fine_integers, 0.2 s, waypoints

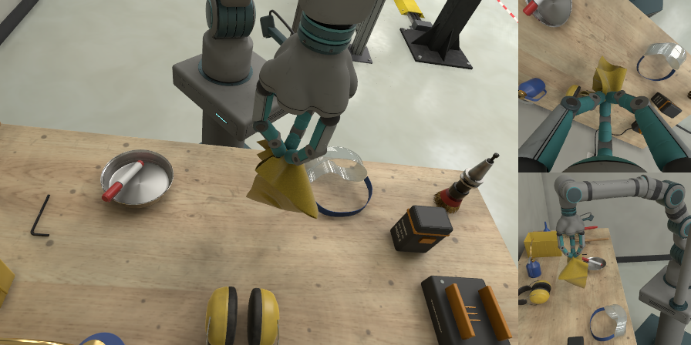R 348 483 281, 1 -1 -100, -73 69 -1, 2, tips 0 -9 179, 9 7 179, -10 7 179. Camera 666 662 654, -52 -36 -78, -70 70 15
34791,48301,28096,-12422,28825,-113,194,0,-869,17943,857,740,17909,-1007,705,17906

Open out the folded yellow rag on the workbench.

34706,50213,29784,-12105,28998,21,2311,0,1687,16282,-2113,-1162,15447,1993,-1174,15459
